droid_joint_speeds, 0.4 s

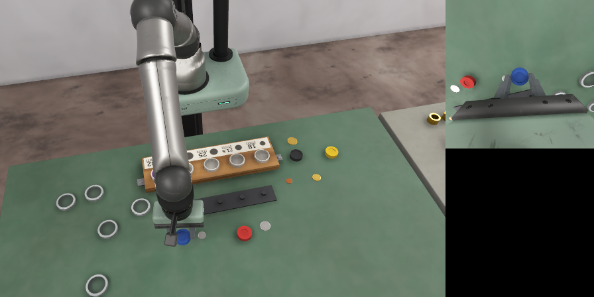R joints 18 43 13 85 -11 53 9, 625 -98 68, 0 0 -100, -19 -98 0, 38. Torso joints 555. Base. Camera 1066 -98 919, -62 14 -77, 22 98 0

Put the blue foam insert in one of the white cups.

[-0.05, -0.49, 0.03, 0.77, 0.06, -0.28, 0.14, 0.68, 0.000, 0.000, 0.000, 0.000]
